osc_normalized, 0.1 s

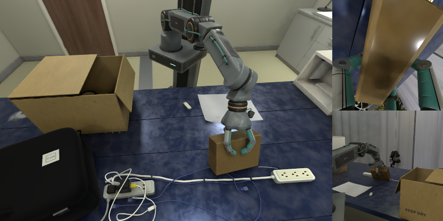R 527 682 105, 37 36 -86, 62 60 51, 54, tips 0 -51 147, 26 17 145, -9 22 143. Camera 900 681 615, -52 -45 -73, -65 76 -1

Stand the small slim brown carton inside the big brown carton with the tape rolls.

[-0.043, -0.066, 0.033, -0.051, 0.057, -0.010, 0.44, 0.000, 0.000, 0.000, 0.000, 0.000, 0.000, -0.004, -0.010, -0.002]
